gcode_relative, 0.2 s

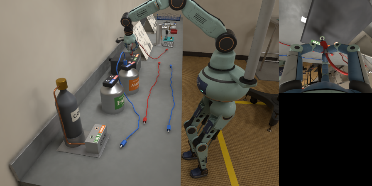R 533 -318 1006, -14 -23 -96, -32 -91 26, 13, tips 0 -15 131, 11 8 132, -13 7 132. Base. Camera 687 1077 1516, -13 -84 -53, -99 15 1

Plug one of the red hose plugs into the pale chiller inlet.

G91 G1 X-0.2 Y-1.3 Z-3.1 A-1.7 B0.5 C0.0 S0.0
